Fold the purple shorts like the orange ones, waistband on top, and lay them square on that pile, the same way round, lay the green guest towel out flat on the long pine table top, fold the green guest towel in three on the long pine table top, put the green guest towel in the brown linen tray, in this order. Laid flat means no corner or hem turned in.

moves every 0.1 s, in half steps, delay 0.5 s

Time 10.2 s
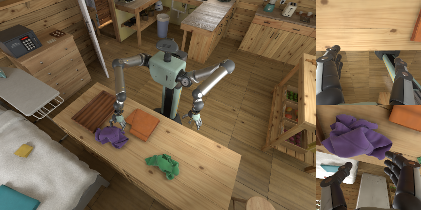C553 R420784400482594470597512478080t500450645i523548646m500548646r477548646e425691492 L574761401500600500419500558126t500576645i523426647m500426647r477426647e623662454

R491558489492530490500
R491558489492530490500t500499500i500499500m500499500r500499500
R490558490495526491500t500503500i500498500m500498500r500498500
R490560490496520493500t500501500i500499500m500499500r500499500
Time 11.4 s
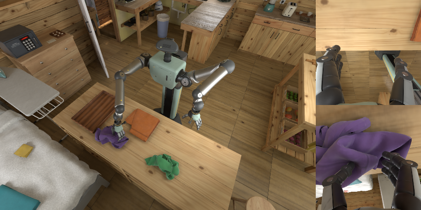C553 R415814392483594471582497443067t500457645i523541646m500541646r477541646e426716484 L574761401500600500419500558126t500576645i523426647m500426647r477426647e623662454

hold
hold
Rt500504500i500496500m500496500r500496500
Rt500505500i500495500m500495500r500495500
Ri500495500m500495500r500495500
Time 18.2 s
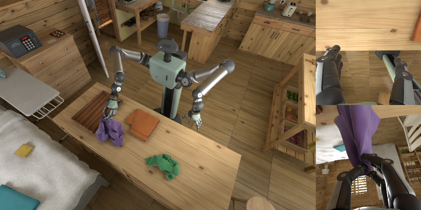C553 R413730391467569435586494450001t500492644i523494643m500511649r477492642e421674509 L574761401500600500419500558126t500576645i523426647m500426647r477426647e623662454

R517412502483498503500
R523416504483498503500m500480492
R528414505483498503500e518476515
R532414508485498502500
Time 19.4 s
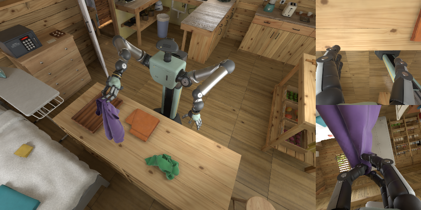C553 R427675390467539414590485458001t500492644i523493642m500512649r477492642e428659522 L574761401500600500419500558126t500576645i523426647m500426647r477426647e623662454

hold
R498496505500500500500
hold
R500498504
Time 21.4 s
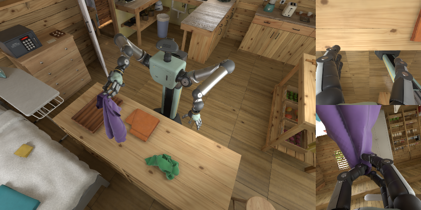C553 R430667390467534412590484460001t500493644i523493642m500512649r477492642e431656523 L574761401500600500419500558126t500576645i523426647m500426647r477426647e623662454

hold
hold
hold
hold
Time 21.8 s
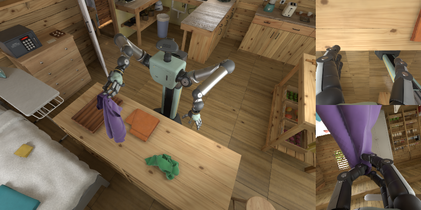C553 R430667390467534412590484460001t500493644i523493642m500512649r477492642e431656523 L574761401500600500419500558126t500576645i523426647m500426647r477426647e623662454

hold
hold
hold
hold
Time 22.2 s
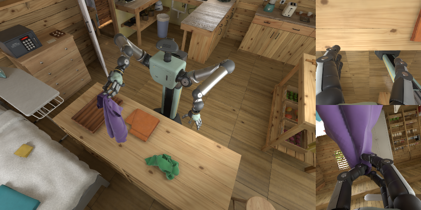C553 R430667390467534412590484460001t500493644i523493642m500512649r477492642e431656523 L574761401500600500419500558126t500576645i523426647m500426647r477426647e623662454

hold
hold
hold
hold
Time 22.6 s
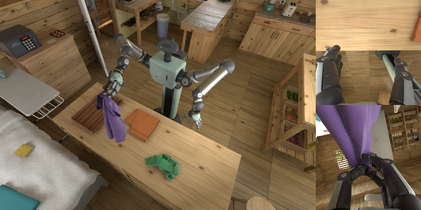C553 R430667390467534412590484460001t500493644i523493642m500512649r477492642e431656523 L574761401500600500419500558126t500576645i523426647m500426647r477426647e623662454

hold
hold
hold
hold
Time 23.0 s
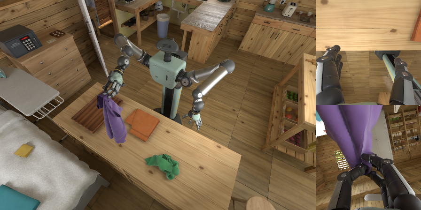C553 R430667390467534412590484460001t500493644i523493642m500512649r477492642e431656523 L574761401500600500419500558126t500576645i523426647m500426647r477426647e623662454

hold
hold
hold
hold
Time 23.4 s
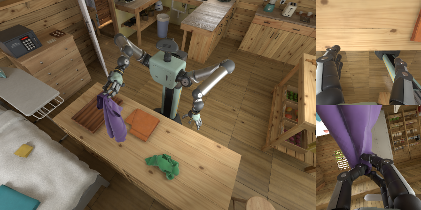C553 R430667390467534412590484460001t500493644i523493642m500512649r477492642e431656523 L574761401500600500419500558126t500576645i523426647m500426647r477426647e623662454

hold
hold
hold
hold
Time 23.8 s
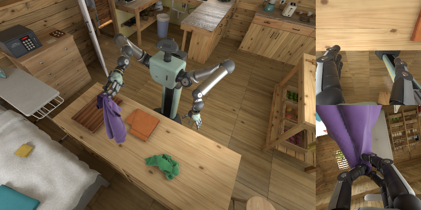C553 R430667390467534412590484460001t500493644i523493642m500512649r477492642e431656523 L574761401500600500419500558126t500576645i523426647m500426647r477426647e623662454

hold
hold
hold
hold
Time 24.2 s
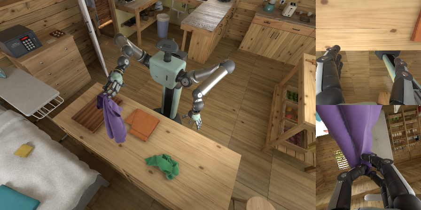C553 R430667390467534412590484460001t500493644i523493642m500512649r477492642e431656523 L574761401500600500419500558126t500576645i523426647m500426647r477426647e623662454

hold
hold
R495496519
R488494536
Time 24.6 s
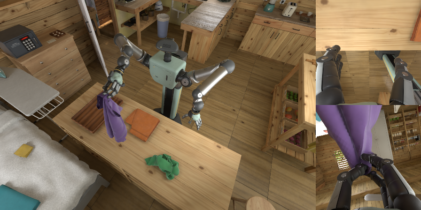C553 R430667390467534412590484460001t500493644i523493642m500512649r477492642e431656523 L574761401500600500419500558126t500576645i523426647m500426647r477426647e623662454

R481490556
R476488568
R473488575e472500561
R474490572
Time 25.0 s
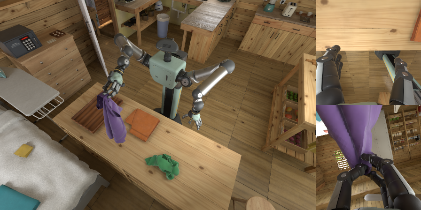C553 R430667390467534412590484460001t500493644i523493642m500512649r477492642e431656523 L574761401500600500419500558126t500576645i523426647m500426647r477426647e623662454

R477490570
R477490570
R477488570
R478488572e482510558
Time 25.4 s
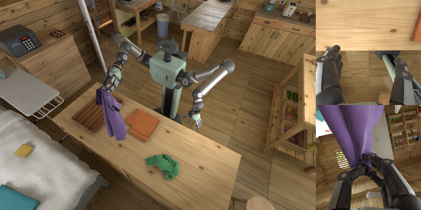C553 R426665402467534412590483460001t500493644i523493642m500512649r477492642e425656532 L574761401500600500419500558126t500576645i523426647m500426647r477426647e623662454

R476488573
R476490573e470528544
R475490571
R473494567e470534542
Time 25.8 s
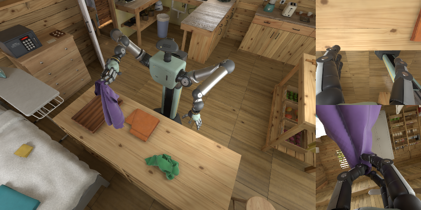C553 R421664416467534412590483460001t500493644i523493642m500512649r477492642e420658546 L574761401500600500419500558126t500576645i523426647m500426647r477426647e623662454

R474490569e473536538
R475490571
R475490571
R475490571
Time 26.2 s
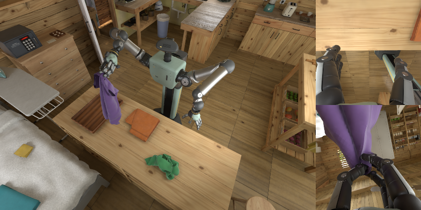C553 R416662432467534412590483460001t500493644i523493642m500512649r477492642e414662558 L575761401500600500419500558126t500576645i523426647m500426647r477426647e623662454

R477492558
R484494541
R493496520
hold
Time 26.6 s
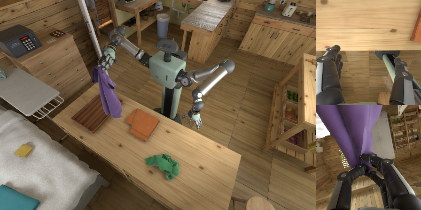C553 R410660446467534412590483460001t500493644i523493642m500512649r477492642e409669568 L574761401500600500419500558126t500576645i523426647m500426647r477426647e623662454

hold
hold
hold
hold
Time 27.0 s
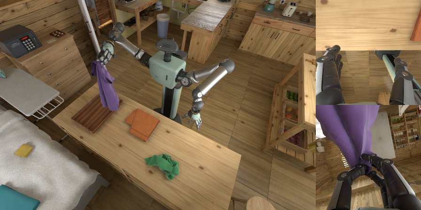C553 R406659457467534412590483460001t500493644i523493642m500512649r477492642e406675576 L574761401500600500419500558126t500576645i523426647m500426647r477426647e623662454

hold
R502496503
hold
hold
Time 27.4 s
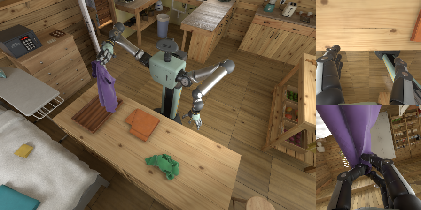C553 R406659457467534412590484460001t500493644i523493642m500512649r477492642e406675576 L574761401500600500419500558126t500576645i523426647m500426647r477426647e623662454

hold
R502498503
L501498502500498500500
L503500498500494504500
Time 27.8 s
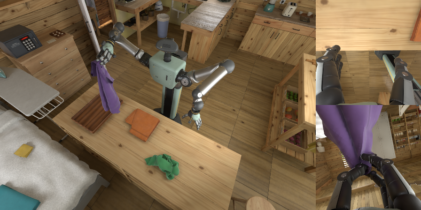C553 R406659457467534412590483460001t500493644i523493642m500512649r477492642e406675576 L574761401500600500419500558126t500576645i523426647m500426647r477426647e623662454

R502498503 L504502495501490506500
L508504493501486511500
L509506491502482512500
L508508489504476516500e535536497
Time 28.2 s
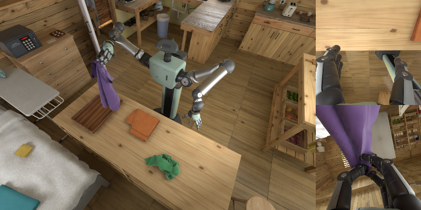C553 R406659457467534412590483460001t500493644i523493642m500512649r477492642e407675576 L574761401500600500419500558126t500576645i523426647m500426647r477426647e623662454

L508510486506472519500
L507516484507470521500e543552495
L504520482510468522500e543562490
L499526482514466524500
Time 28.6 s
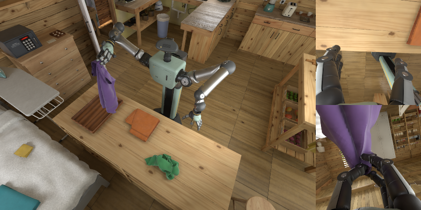C553 R406659457467534412590483460001t500493644i523493642m500512649r477492642e406675577 L575762399494600501414494551126t500576645i523426647m500426647r477426647e626664454

L495532482516464525500e539576483
L488538482519464526500e538586477
L478544480522466527500e529590470
L469548481525468525500e517590465
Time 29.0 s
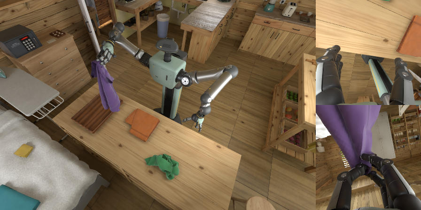C553 R406659457467534412590483460001t500493644i523493642m500512649r477492642e406675577 L576765396479598504407479531126t500576645i523426647m500426647r477426647e635673453

L456552483530470525500e507594459
L444552485530472522500e495592455
L430550486534474520500e484590447
L421548489536480515500
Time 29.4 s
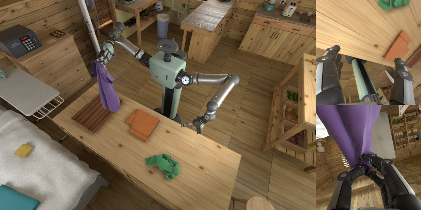C553 R406659457467534412590483460001t500493644i523493642m500512649r477492642e406675577 L573773391459591508409459502126t500576645i523426647m500426647r477426647e643690450

L411548492535484510500
L405542493533488507500
L399534494533490502500e433554429
L398528497530492497500e426532429
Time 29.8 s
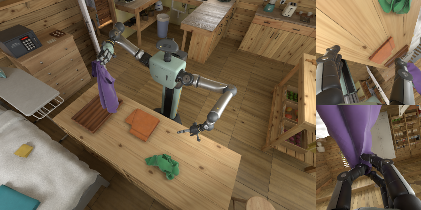C553 R406659457467534412590484460001t500493644i523493642m500512649r477492642e406675576 L562784387441579517420447471126t500576645i523426647m500426647r477426647e645710441

L390520495527494492500e411518426
L398514497524498485500e405506432
L409508496519498480500e404490439
L417498491512496477500e405478448
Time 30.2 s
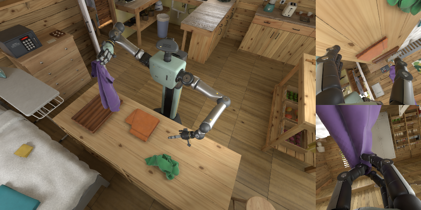C553 R406659457467534412590484459001t500493644i523493642m500512649r477492642e406675577 L543794386433568530428453449126t500576645i523426647m500426647r477426647e635726427

L426490486507496476500e403466458
L436488480503494476500e408456462
L446482473499492473500e408450471
L457478464492490470500e410442479
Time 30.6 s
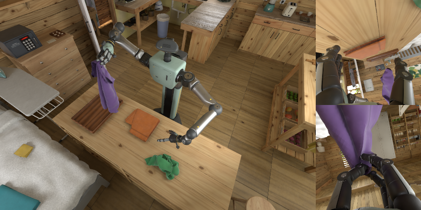C553 R406659457467534412590484459001t500493644i523493642m500512649r477492642e406675577 L520798385438566542427470439126t500576645i523426647m500426647r477426647e617731413

L471480456487488468500e416442489
L486480446484486468500
L504482436480482468500e427448500
L518484429478480469500
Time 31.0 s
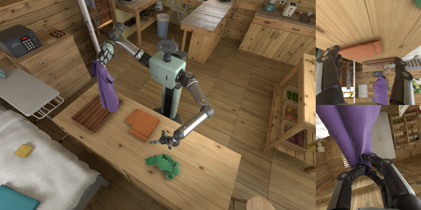C553 R406659457467534412590483460001t500493644i523493642m500512649r477492642e406675577 L505797381449574543426487434126t500576645i523426647m500426647r477426647e597724403

L532486425475480468500
L540486428474482469500e445468508
L544484430476482472500
L542482440477484476500
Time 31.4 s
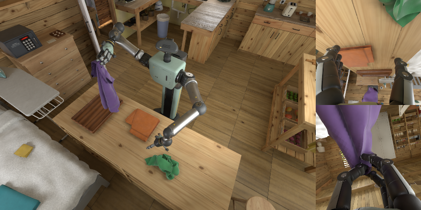C553 R406659457467534412590483460001t500493644i523493642m500512649r477492642e407676577 L500793369465588532431498428126t500576645i523426647m500426647r477426647e579712400

L537484452479488479500
L529484466485492485500
L520488478491494491500
L511494491494498494500
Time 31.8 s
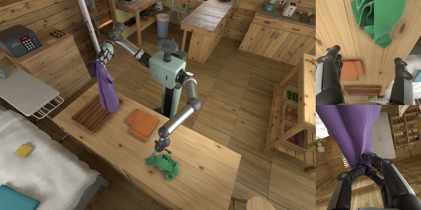C553 R406659457467534412590483460001t500493644i523493642m500512649r477492642e406675577 L507790352483598511441499419126t500576645i523426647m500426647r477426647e568703402

L504498500
hold
hold
hold
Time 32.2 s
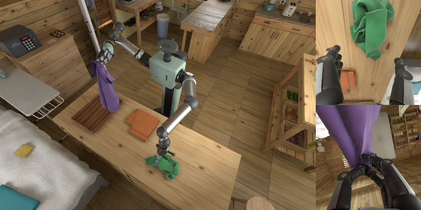C553 R406659457467534412590483460001t500493644i523493642m500512649r477492642e406675577 L514787342496600497448495414126t500576645i523426647m500426647r477426647e562700403

hold
L503498505
hold
L505496504
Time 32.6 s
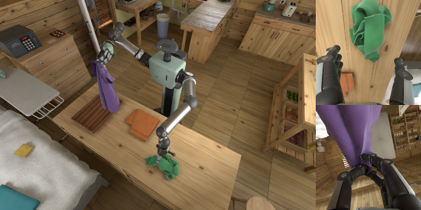C553 R406659457467534412590483460001t500493644i523493642m500512649r477492642e406675577 L515787341498600496449495414126t500576645i523426647m500426647r477426647e561699403

hold
hold
hold
hold
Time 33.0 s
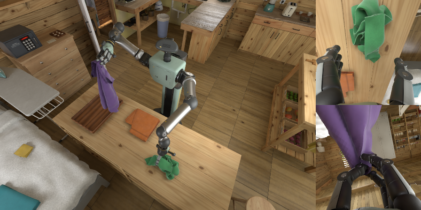C553 R406659457467534412590483460001t500493644i523493642m500512649r477492642e406675577 L515787341498600496449495414126t500576645i523426647m500426647r477426647e561699403

hold
hold
hold
L499512503
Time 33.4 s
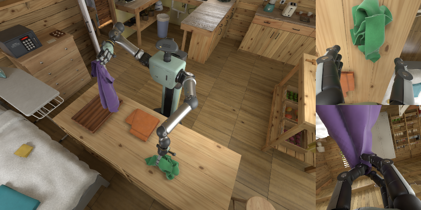C553 R406659457467534412590483460001t500493644i523493642m500512649r477492642e406675577 L515787341498600496449495414126t500576645i523426647m500426647r477426647e562699403

L496530505
L491548505502500499500
L489558504
L487568505502500499500
L487570505502500499500
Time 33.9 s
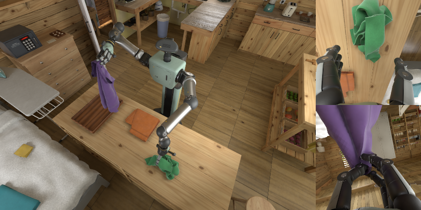C553 R406659457467534412590483460001t500493644i523493642m500512649r477492642e406675577 L515787341498600496449495414126t500576645i523426647m500426647r477426647e562699403

L487570505502500499500e462562498
L487568505502500499500
L488570507502500499500
L488566507502500499500
